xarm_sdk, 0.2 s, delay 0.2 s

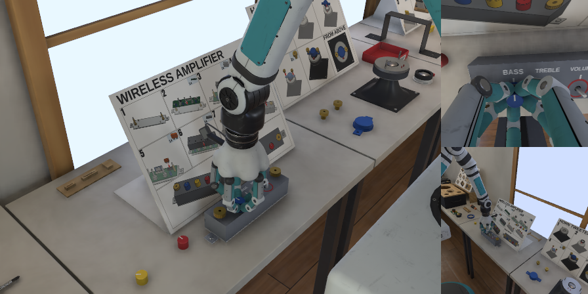R 471 2 863, 1 0 -100, -84 -54 0, 14, tips 0 -14 145, 14 -5 145, 9 12 145, -10 11 145, -14 -3 145. Base. Camera 14 549 1505, 55 -60 -58, -73 -68 0
arm.set_servo_cartesian([470.8, 2.3, 863.2, -179.8, -0.3, -57.4])
arm.set_gripper_position(73)
arm.move_thumb(0.0, -14.3, 145.2)
arm.move_index(14.1, -5.3, 144.5)
arm.move_middle(8.8, 12.4, 145.2)
arm.move_ring(-9.9, 11.3, 144.8)
arm.move_little(-13.9, -3.5, 145.1)
base.move(0.0, 0.0, 0.0)

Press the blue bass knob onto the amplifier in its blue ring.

arm.set_servo_cartesian([471.7, 1.7, 862.4, -179.8, -0.4, -57.3])
arm.set_gripper_position(100)
arm.move_thumb(0.0, -17.6, 144.9)
arm.move_index(16.9, -6.4, 144.6)
arm.move_middle(10.8, 15.1, 145.2)
arm.move_ring(-11.7, 14.1, 144.7)
arm.move_little(-17.2, -4.7, 145.2)
base.move(0.1, 0.0, 0.0)
